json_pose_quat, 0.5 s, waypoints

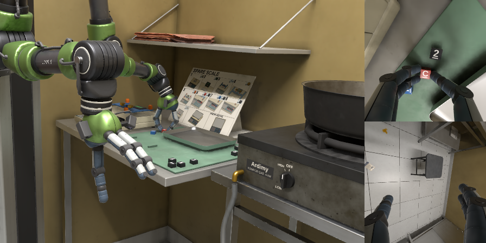R 336 -398 148, 48 -34 -81, 66 -47 58, 126, tips 0 -75 146, 12 74 147, -12 74 147. L 288 559 27, -9 2 -100, 98 -15 -9, 17, tips 0 18 146, 12 -17 147, -12 -16 147. Base. Camera 498 -1076 423, -8 97 -21, 99 9 5
{"right": {"position": [0.336, -0.398, 0.148], "rotation": [0.273, 0.845, 0.438, 0.142], "gripper": 0.126, "thumb": [0.000, -0.075, 0.146], "index": [0.012, 0.074, 0.147], "middle": [-0.012, 0.074, 0.147]}, "left": {"position": [0.288, 0.559, 0.027], "rotation": [0.034, -0.758, -0.651, 0.028], "gripper": 0.017, "thumb": [0.000, 0.018, 0.146], "index": [0.012, -0.017, 0.147], "middle": [-0.012, -0.016, 0.147]}, "base": [0.000, 0.000, 0.000]}

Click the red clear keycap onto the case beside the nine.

{"left": {"position": [0.284, 0.560, 0.051], "rotation": [0.034, -0.761, -0.647, 0.029], "gripper": 0.001, "thumb": [0.000, 0.009, 0.142], "index": [0.012, -0.010, 0.144], "middle": [-0.012, -0.010, 0.145]}}
